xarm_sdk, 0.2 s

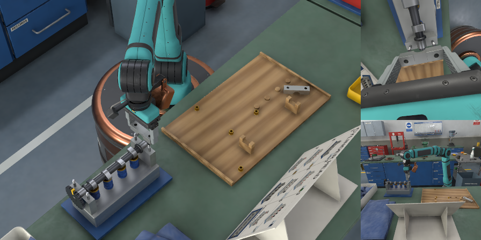R 299 -629 198, 0 1 -100, -94 33 0, 86. Camera 888 -1550 1533, -29 57 -77, 90 43 -2
arm.set_servo_cartesian([298.5, -629.5, 197.9, -180.0, 0.4, -109.2])
arm.set_gripper_position(662)

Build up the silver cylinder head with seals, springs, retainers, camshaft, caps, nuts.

arm.set_servo_cartesian([295.3, -632.6, 192.3, -180.1, 0.0, -109.6])
arm.set_gripper_position(584)
